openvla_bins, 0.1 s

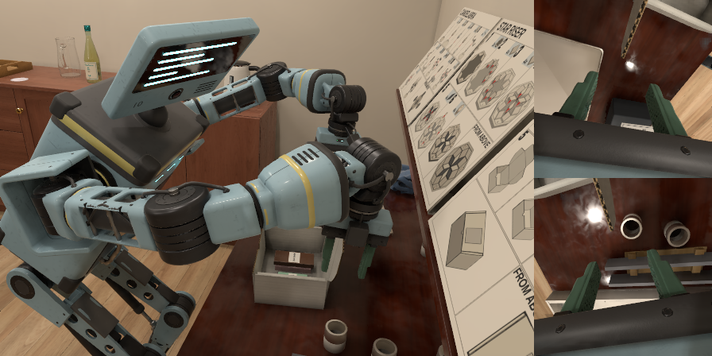R 140 162 773, -14 89 44, 98 18 -5, 56. L 171 -11 1143, -14 89 44, -99 -12 -7, 58. Base. Camera 669, 4 -90 -43

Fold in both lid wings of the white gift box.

128 127 132 128 130 129 131 128 130 125 128 128 128 135 128 128 128
